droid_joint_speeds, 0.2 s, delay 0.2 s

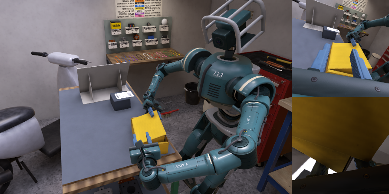R joints 31 61 -65 115 -11 31 -152, 367 -69 962, 17 99 0, -81 14 -57, 41. L joints 80 43 -100 62 5 81 75, 524 143 1039, -18 -98 0, -98 18 8, 42. Torso joints 405. Base. Camera 733 771 1596, -30 -82 -49, -94 34 1

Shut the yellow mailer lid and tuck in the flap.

[0.25, 0.11, -0.26, 0.13, -0.01, -0.15, 0.66, 0.52, 0.00, 0.00, 0.00, 0.01, 0.00, -0.01, 0.00, 0.62, 0.000, 0.000, 0.000, 0.00]
